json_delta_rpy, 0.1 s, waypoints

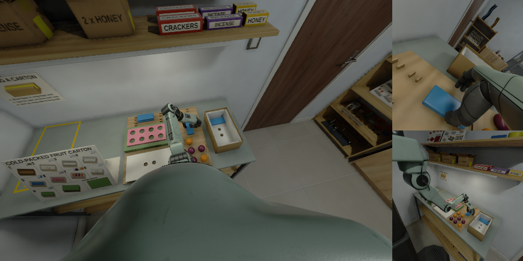R 664 -91 52, -1 -5 -100, 1 -100 5, 69, tips 23 14 149, 31 102 150, 8 103 150, -13 49 80. Base. Head -12 57. Camera 98 -14 871, 53 -11 -84, -20 -98 0

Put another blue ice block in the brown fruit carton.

{"arm": {"position": {"x": 1.5, "y": 2.7, "z": 0.4}, "rotation": {"roll": 0.0, "pitch": -0.2, "yaw": 0.0}, "grip": 0.64, "thumb": {"thumb_x": -3.2, "thumb_y": -4.2, "thumb_z": -0.1}, "middle": {"middle_x": 0.1, "middle_y": 0.4, "middle_z": 0.0}, "ring": {"ring_x": 0.0, "ring_y": 0.1, "ring_z": 0.5}}, "base": {"forward": 0.1, "left": 0.0, "turn_left": 0.0}, "head": {"pan": -0.1, "tilt": 0.0}}
